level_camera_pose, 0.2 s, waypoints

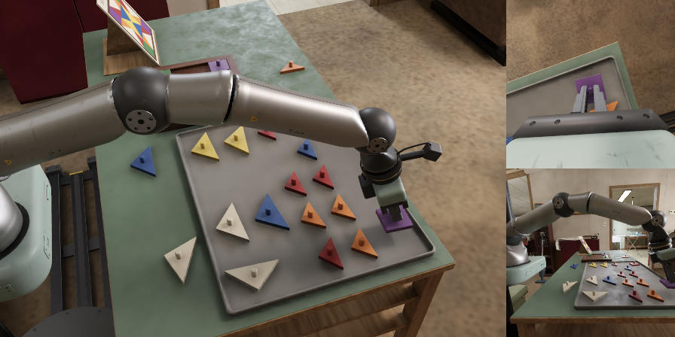R 241 729 593, 32 95 1, 5 0 -100, 11. Base. Camera 800, -3 71 70, 100 5 0
R560682398532595501505500400011 B500500500

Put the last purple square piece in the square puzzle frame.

R554678403532595501505500400000
